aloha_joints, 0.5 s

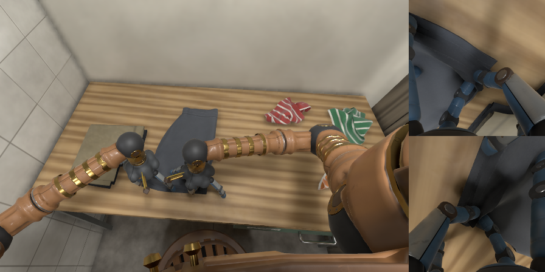R joints 50 52 -118 128 44 -95 125, 390 -67 838, 0 0 -100, 77 -64 0, 1, tips 0 -6 175, 124 0 174, 1 15 174, -116 0 177. L joints 58 49 -111 122 42 -98 29, 477 134 840, 4 4 -100, -77 64 0, 2, tips 0 5 176, 125 0 173, 1 -17 176, -141 0 161. Torso joints 431. Base. Head -15 57. Camera 103 -18 1662, 52 -14 -84, -26 -97 0
[1.006, 0.857, -1.932, 2.124, 0.740, -1.713, 0.505, 0.01, 0.000, 0.005, 0.176, 0.125, 0.000, 0.173, 0.001, -0.017, 0.176, -0.141, 0.000, 0.161, 0.873, 0.902, -2.060, 2.228, 0.767, -1.659, 2.184, 0.00, 0.000, -0.006, 0.175, 0.124, 0.000, 0.174, 0.001, 0.015, 0.174, -0.116, 0.000, 0.177, 0.431, 0.000, 0.000, 0.000, -0.261, 0.995]

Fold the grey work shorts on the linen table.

[0.997, 0.863, -1.897, 2.145, 0.769, -1.744, 0.510, 0.00, 0.000, -0.014, 0.162, 0.117, 0.000, 0.177, 0.000, 0.012, 0.156, -0.131, 0.000, 0.168, 0.870, 0.911, -2.019, 2.257, 0.800, -1.696, 2.185, 0.00, 0.000, 0.011, 0.163, 0.129, 0.000, 0.171, 0.000, -0.009, 0.157, -0.116, 0.000, 0.177, 0.431, 0.000, 0.000, 0.000, -0.262, 0.995]
